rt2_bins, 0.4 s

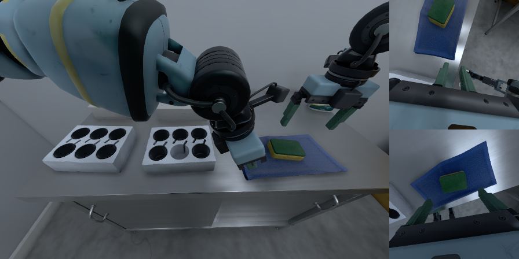R 470 -320 152, 1 -1 -100, -15 -99 1, 110. L 377 -130 127, 6 -46 -89, -99 -10 -1, 27. Camera 207 -2 385, 72 -2 -69, -2 -100 0

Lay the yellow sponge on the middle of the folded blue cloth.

1 128 128 128 128 128 128 1 128 128 128 128 128 128 192
